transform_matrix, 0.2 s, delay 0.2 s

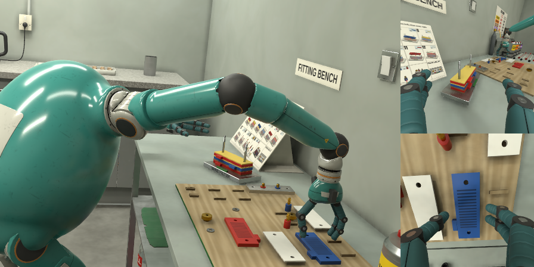R 351 -686 55, 0 0 -100, 82 -58 0, 67, tips 0 -42 146, 12 41 147, -12 41 147. L 621 19 129, 18 -98 -9, -98 -18 0, 126, tips 0 75 145, 12 -74 147, -12 -74 147. Base. Camera -782 -1230 583, 73 64 -24, 67 -73 11
right matrix: 0.576 0.817 0.002 0.351 0.817 -0.576 0.004 -0.686 0.004 -0.001 -1.000 0.055; gripper: 0.067; thumb: 0.000 -0.042 0.146; index: 0.012 0.041 0.147; middle: -0.012 0.041 0.147
left matrix: 0.011 -0.984 0.175 0.621 -0.086 -0.176 -0.981 0.019 0.996 -0.004 -0.086 0.129; gripper: 0.126; thumb: 0.000 0.075 0.145; index: 0.012 -0.074 0.147; middle: -0.012 -0.074 0.147
base: 0.000 0.000 0.000

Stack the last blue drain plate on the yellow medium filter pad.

right matrix: 0.576 0.817 0.002 0.351 0.817 -0.576 0.003 -0.686 0.004 -0.001 -1.000 0.051; gripper: 0.064; thumb: 0.000 -0.041 0.146; index: 0.012 0.040 0.147
